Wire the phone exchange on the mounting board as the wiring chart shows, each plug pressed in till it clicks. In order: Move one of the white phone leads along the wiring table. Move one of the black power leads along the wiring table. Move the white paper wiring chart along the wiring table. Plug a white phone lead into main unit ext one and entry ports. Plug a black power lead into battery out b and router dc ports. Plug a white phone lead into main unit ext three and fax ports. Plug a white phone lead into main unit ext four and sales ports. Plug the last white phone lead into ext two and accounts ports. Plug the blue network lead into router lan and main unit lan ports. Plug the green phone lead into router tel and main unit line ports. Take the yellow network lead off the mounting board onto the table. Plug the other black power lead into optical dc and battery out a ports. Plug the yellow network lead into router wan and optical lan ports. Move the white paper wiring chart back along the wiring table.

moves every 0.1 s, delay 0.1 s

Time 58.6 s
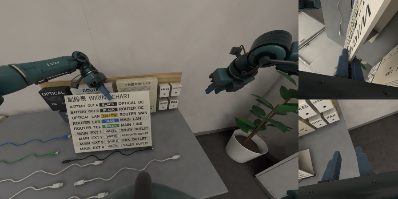C537 R569559340501585553600497503030e627522264 L455572349557575465496544590003e401529296

L519500506499504500500 B500500522
L518499505499504500500 B500500520
L517499504500504500500 B500500519
L516499504500503500500 B500500517
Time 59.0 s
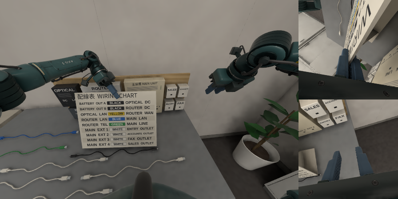C537 R569559340501585553600497503030e627522264 L463573352554575462502544590003e409530301

L513499504500503500500 B500500515
L511499503500503500500 B500500513
L509500502499502500500 B500500511
L507500501 B500500508
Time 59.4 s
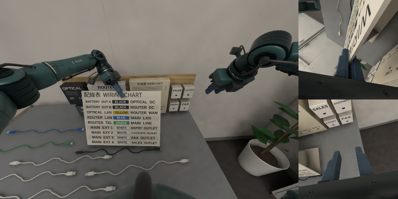C537 R569559340501585553600497503030e626522264 L469572354552575460506544590003e416530303

L504499500 B500500504
L502499500500501500500
hold
hold
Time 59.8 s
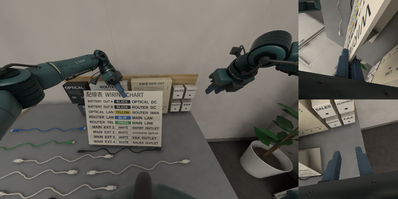C537 R569559340501585553600497503030e626522265 L471573354552575459507544590003e418531304

hold
L500499489
L500499477
L499499465
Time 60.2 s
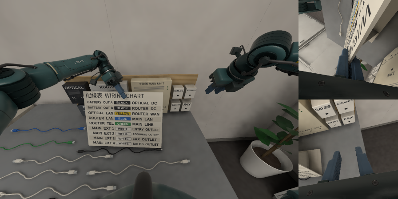C537 R569559340501585553600497503030e626522264 L471573351552575459507544590003e415530303

L495499459
L479498467
L462497479
L452497490e474498479
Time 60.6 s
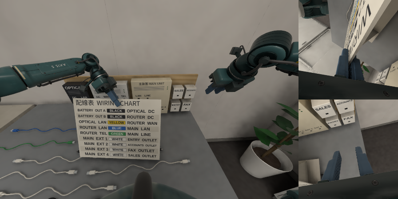C537 R569559340500585553600498503030e626522265 L465573336552575459507544590003e399529294

L450497495e479498481
L453497497e483499483
L457497498
L465497498
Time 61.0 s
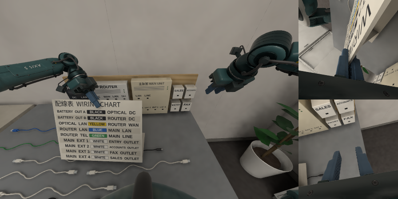C537 R569559340501585553600497503030e626523265 L444572334552575459507544590003e389528286

L474498498
L486499499
hold
hold
